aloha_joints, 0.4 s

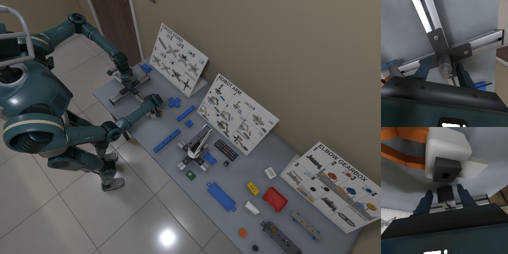R joints 42 -10 -28 45 -132 86 89, 486 74 23, -24 53 -81, -91 -42 0, 60. L joints 74 51 -98 107 -106 74 -129, 416 223 86, -1 0 -100, 14 99 0, 60. Torso joints 467. Base. Camera 438 -701 1158, 20 41 -89, 93 -35 5
[1.298, 0.891, -1.712, 1.865, -1.842, 1.294, -2.256, 0.54, 0.737, -0.171, -0.487, 0.782, -2.309, 1.502, 1.561, 0.54, 0.467, 0.000, 0.000, 0.000]

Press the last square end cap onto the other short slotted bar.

[1.355, 0.926, -1.678, 1.922, -1.792, 1.355, -2.268, 0.54, 0.727, -0.124, -0.492, 0.946, -2.301, 1.601, 1.630, 0.54, 0.467, 0.000, 0.000, 0.001]
